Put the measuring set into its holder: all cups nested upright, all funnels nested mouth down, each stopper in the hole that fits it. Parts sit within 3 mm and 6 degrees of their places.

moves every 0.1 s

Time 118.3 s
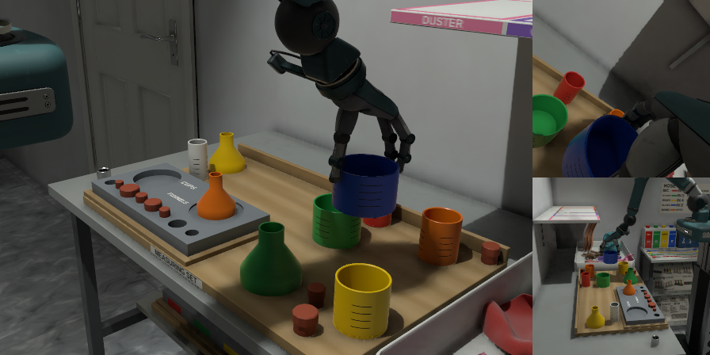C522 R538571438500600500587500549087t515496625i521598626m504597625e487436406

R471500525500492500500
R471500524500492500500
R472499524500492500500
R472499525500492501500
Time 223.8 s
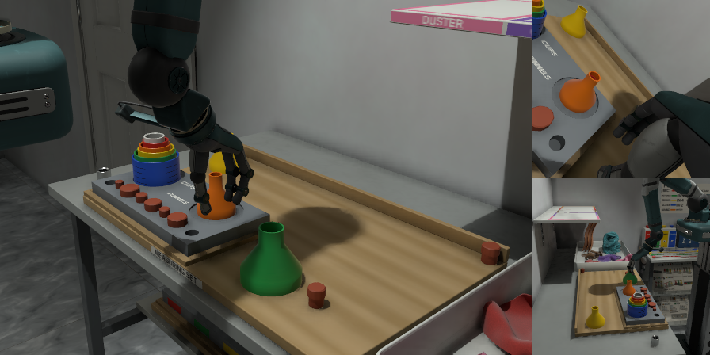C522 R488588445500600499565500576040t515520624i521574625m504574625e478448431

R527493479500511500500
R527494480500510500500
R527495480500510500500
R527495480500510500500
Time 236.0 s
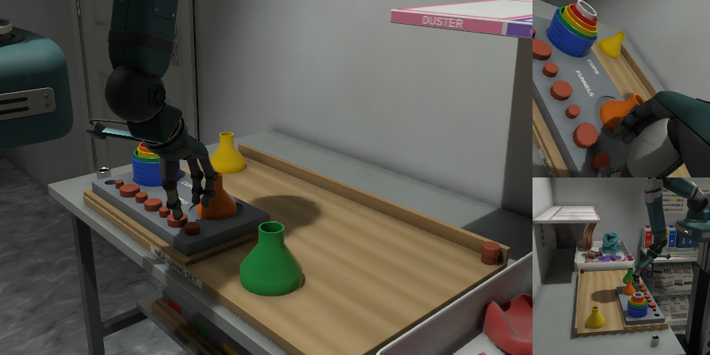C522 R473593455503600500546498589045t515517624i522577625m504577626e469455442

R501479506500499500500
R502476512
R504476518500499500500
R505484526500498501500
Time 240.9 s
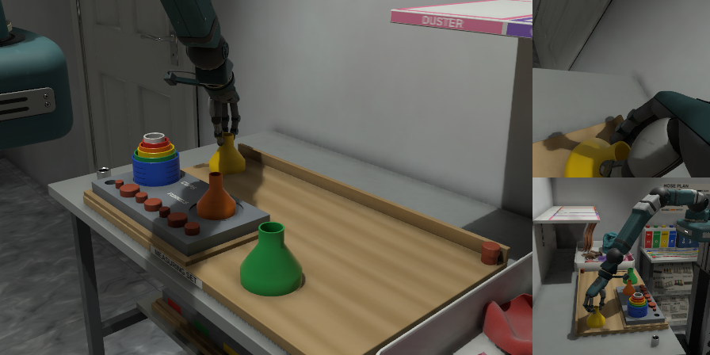C522 R480595549500600500528500596022t515526624i521561625m504565626e456484457

Ri499497499
R500499500t500509498i500495498m501495498
R500495500
R501489500
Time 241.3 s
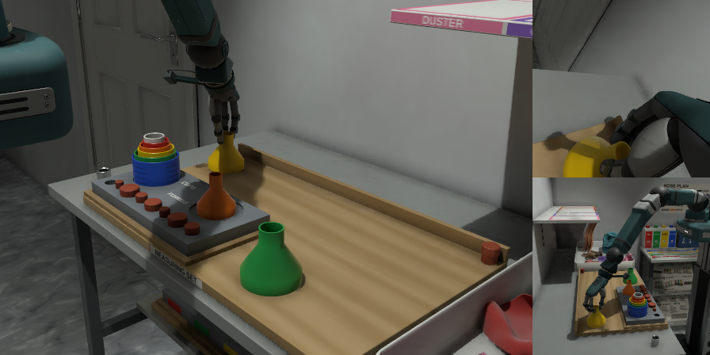C522 R480595549500600500528500596021t516527624i521560625m504565626e456483457

R501483500
R501479499
R501474499t500510497
R501469499
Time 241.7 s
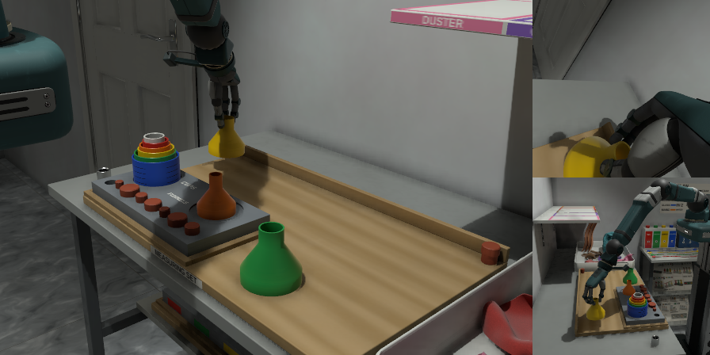C522 R481584549500600500528499596021t515527624i521560625m504565626e456476455

R500468496m500495498
R500470491t500510498
R499473484500501500500i499495499m500494498
R499477478t500511498
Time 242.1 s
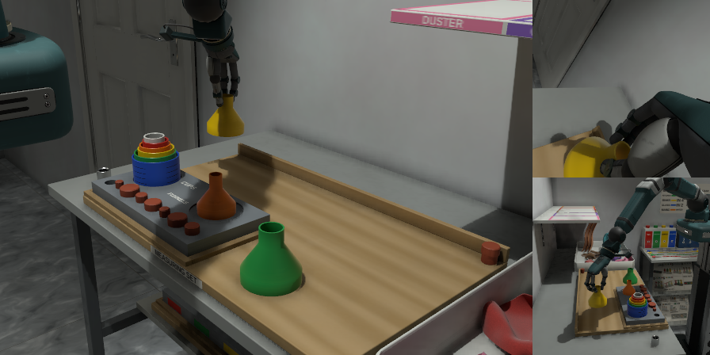C522 R480572544500600501529499596021t515527624i521560625m504565625e455463452

R500485473500501500500t500512497
R500492470500502500500i500494498
R500497468
R500499466499502500500m500493498
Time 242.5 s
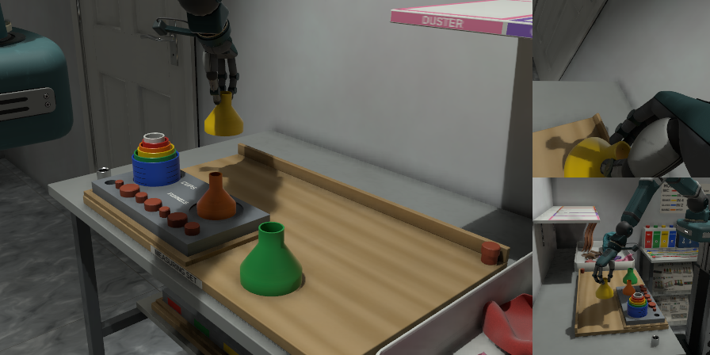C522 R481568530501600502531498595021t515527624i521560625m504565626e455451446

R500501466
R500501467500502500500
R499500467500502500500
R499499466500502500500
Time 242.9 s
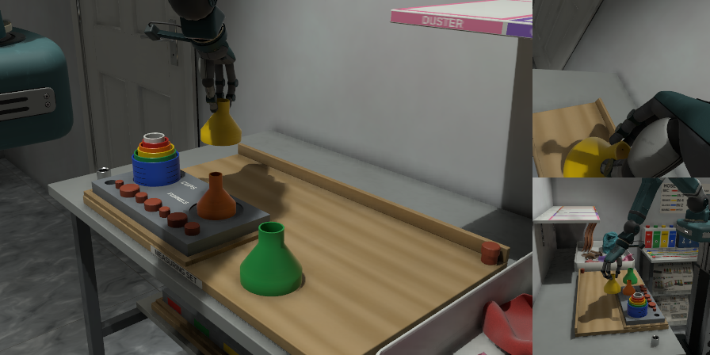C522 R480569515501600502534498594020t515527624i521560625m503565626e456444441

R499500467500502500500
R500500468500502500500
R501500468499502500500
R501500467499502500500
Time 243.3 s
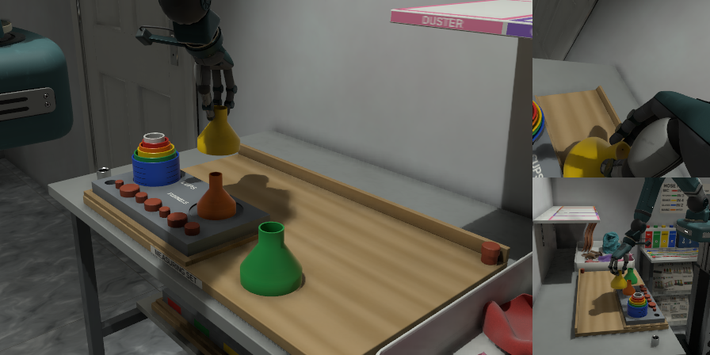C522 R480568503501600502537498593020t515527624i521560625m503565626e457438436

R501501467500503500500
R501501468500503500500
R500501467500503500500
R500501467500503500500
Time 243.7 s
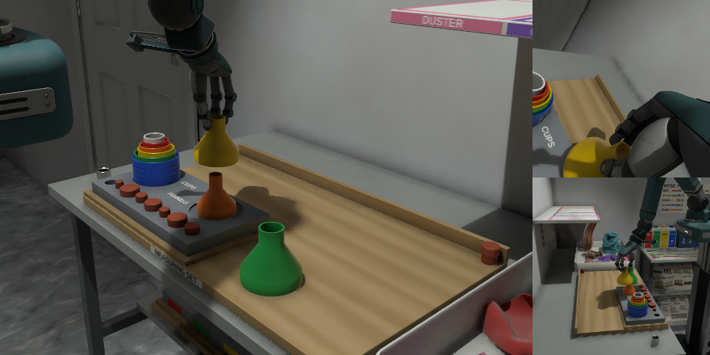C522 R481569487502600503541497591020t515528624i521560625m503565626e458434432

R500504467499503500500
R500509470499503500500
R501518482
R501525494
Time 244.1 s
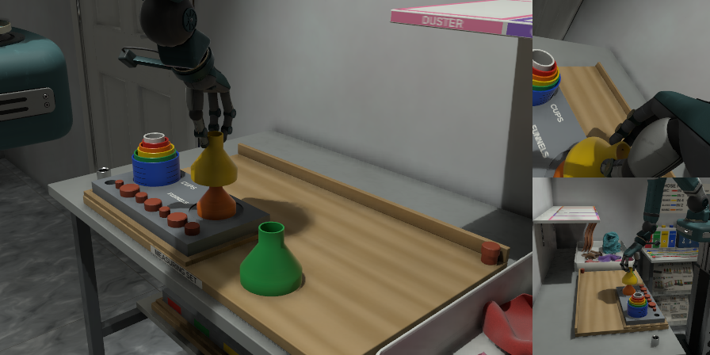C522 R481574477502600502544497590020t515528624i521560625m503565626e461435431

R501524499
R501519500
R501514500
R501510499
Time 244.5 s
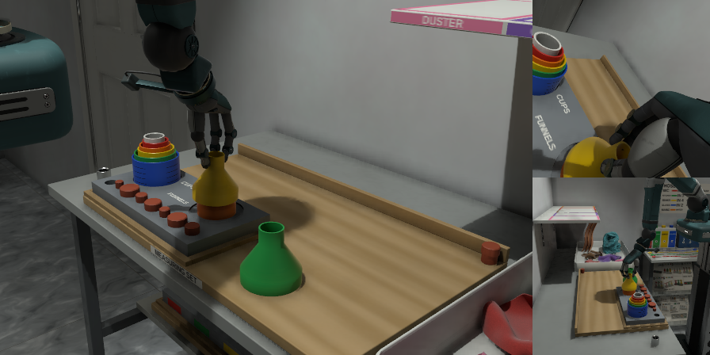C522 R481582477502600502544498590020t515528624i521560625m503565626e464442437

R501505500
hold
hold
R499500500500498499500t500512497i500496499m501493497
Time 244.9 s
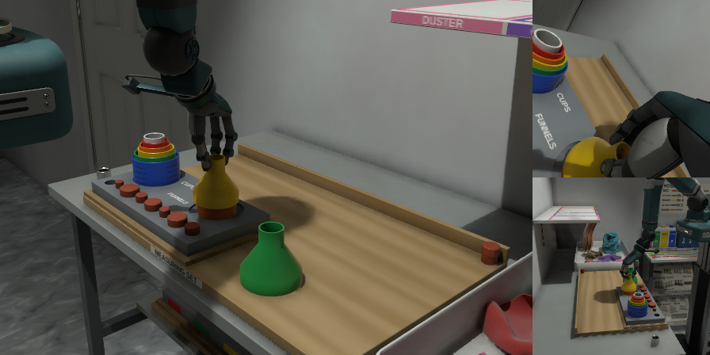C522 R481583477502600502544497590020t515528624i521560625m503565626e464444437

R498501500499496498500
R498501500498495497500
R498501500498496498500
R499501500499498499500
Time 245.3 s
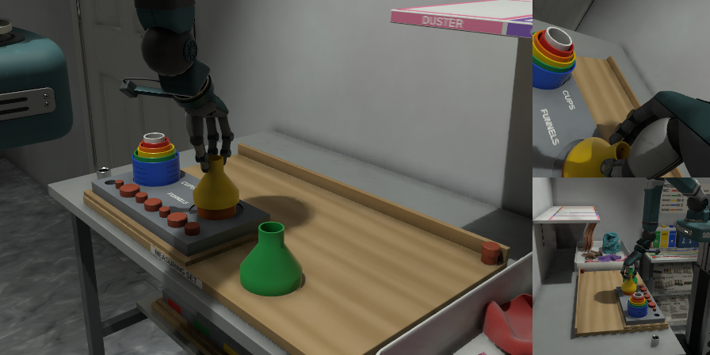C522 R480584477505600500538498592020t515528624i522560625m504565626e463444438

hold
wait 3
R500501499
R501502499500501500500
R501503499501501501500
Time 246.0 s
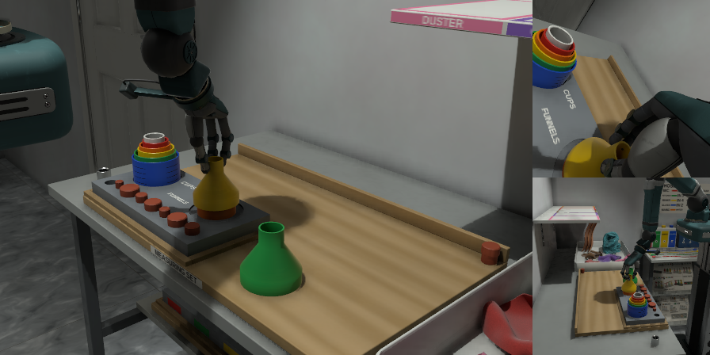C522 R481584477506600500539498592020t515528624i522560625m504565626e464444438

R500504500501502501500
R500504500
R500504500
R500504499
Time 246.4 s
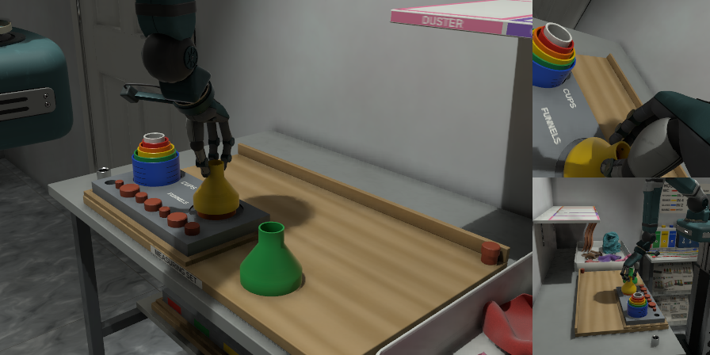C522 R481586477505600500540498592020t515528624i522560625m504565626e464446439

R500504500
R500504500
R500503500
R501503500
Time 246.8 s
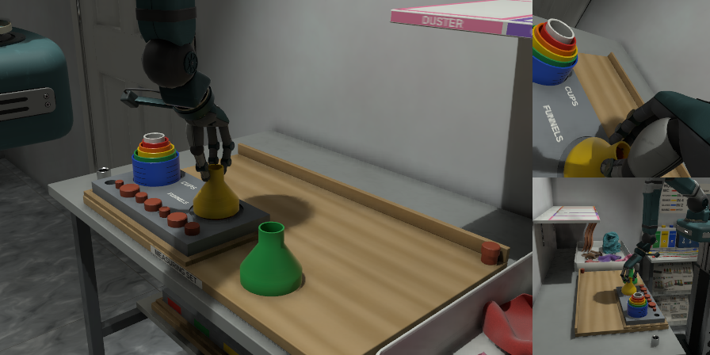C522 R480588477505600500540498592020t515528624i522560625m504565626e465448440

R501503500
R501503500
hold
R500501500
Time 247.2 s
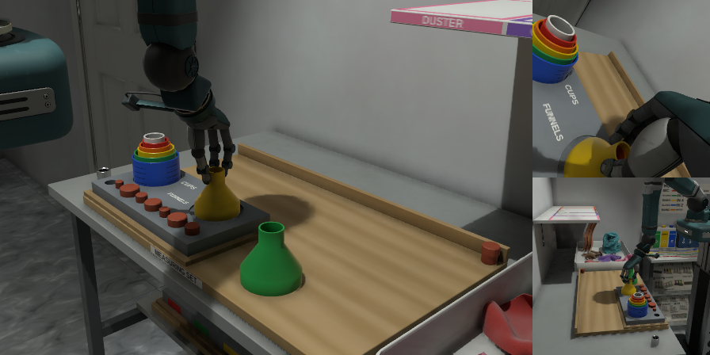C522 R481589477505600500540498591020t515528624i522560625m504565626e465449441

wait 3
Rt500506498i500498499m500496498
Rt500499500i500499500m500499500
Rt500498500i500502500m500502500
Rt500496500i500505500m500504500
Rt500491500i500514500m500511500
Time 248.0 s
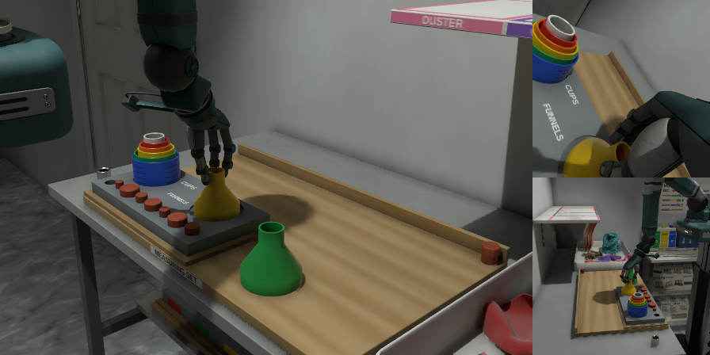C522 R481589477505600500540498591025t515525624i522562625m504567626e465449441

Rt500489500i500516500m500511499
Rt500494500i499511500
Rm501503500
hold
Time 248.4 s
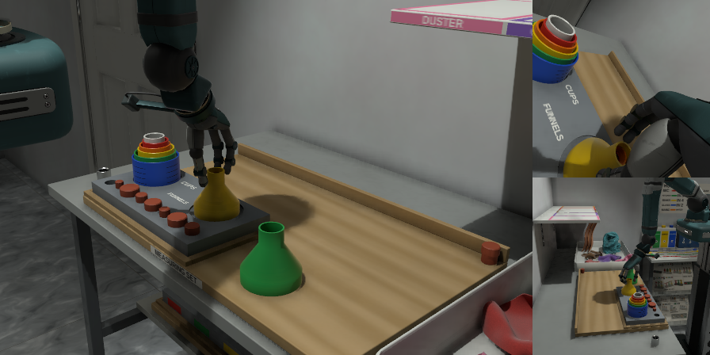C522 R481589477505600500540498591047t515516624i521577625m504578625e465449441

hold
R500499500m500499500
R500497500
R499493499
R499489499
